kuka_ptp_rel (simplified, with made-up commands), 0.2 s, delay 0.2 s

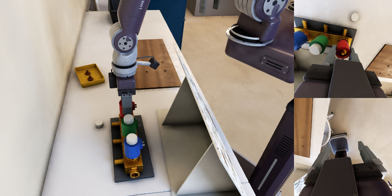R joints -6 23 25 95 0 37 6, 453 -145 217, 0 0 -100, 0 -100 0, 94. L joints 64 31 38 91 1 20 -5, 222 522 105, 0 0 -100, 87 -50 0, 42. Torso joints 786. Base. Camera -235 828 571, 59 -51 -63, -64 -77 2

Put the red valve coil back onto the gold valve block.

L: PTP_REL {A1 -0.05, A2 0.45, A3 0.10, A4 -0.26, A5 0.01, A6 -0.30, A7 0.04}
L: GRIP(32.4)
